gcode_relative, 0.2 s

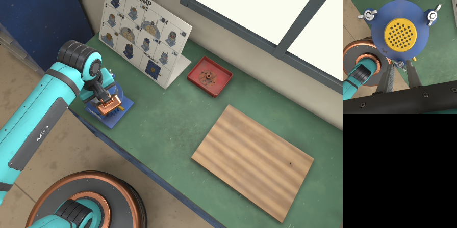R 493 -68 201, 0 0 -100, 80 -60 0, 26. Camera 226 -367 922, 36 8 -93, 27 -96 2

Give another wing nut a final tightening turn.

G91 G1 X7.8 Y0.8 Z11.8 A0.0 B0.0 C9.5 S25.8
